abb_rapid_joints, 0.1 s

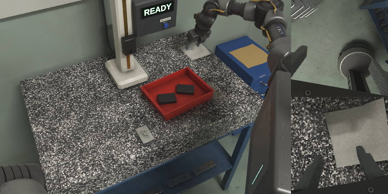R joints 93 84 -101 74 -65 -7 -56, 440 -757 69, 26 -22 -94, -70 -72 -3, 59. L joints 132 34 -135 85 -75 35 131, 565 386 267, 0 0 -100, 0 -100 0, 110. Torso joints 767. Camera 273 468 940, 23 -65 -72, -95 -32 -1
T_ROB_R: MoveAbsJ [93.1,83.7,-101.4,73.6,-64.9,-7.2,-56.0], vmax, fine, tool0;
T_ROB_R: g_MoveTo 58.7;
T_ROB_L: MoveAbsJ [131.6,34.5,-135.2,84.7,-74.8,34.7,131.4], vmax, fine, tool0;
T_ROB_L: g_MoveTo 110.0;
Set_torso [767.0];

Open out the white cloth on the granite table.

T_ROB_R: MoveAbsJ [93.6,83.7,-101.9,73.7,-64.7,-7.4,-56.1], vmax, fine, tool0;
T_ROB_L: MoveAbsJ [131.6,34.4,-135.2,84.7,-74.8,34.7,131.4], vmax, fine, tool0;
